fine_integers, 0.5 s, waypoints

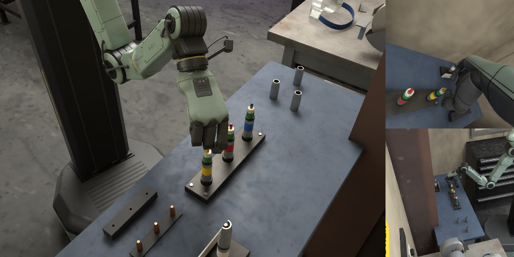R 641 16 162, 4 -9 -99, 95 -31 7, 15, tips 23 32 128, 23 81 130, 8 53 89, -13 49 79. Base. Camera 1077 -351 767, -57 43 -70, 60 80 0
64062,1559,16166,24641,17827,-264,1546,2272,3210,12819,2345,8068,12989,830,5264,8935,-1333,4852,7941,0,0,0

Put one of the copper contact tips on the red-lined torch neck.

64097,1563,28676,24643,17830,-270,1565,2277,3201,12821,2330,8109,12990,791,5236,8893,-1331,4852,7952,2,0,-3
